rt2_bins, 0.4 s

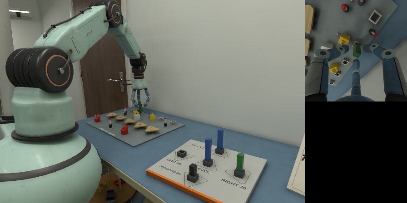R 547 278 71, -1 0 -100, 100 0 -1, 37, tips 0 -26 147, 23 13 147, -23 14 147. Base. Camera -153 -591 348, 66 72 -23, 73 -68 -4

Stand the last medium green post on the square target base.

0 128 128 127 128 128 128 197 128 134 128 124 125 128 132 126 128 128 128 128
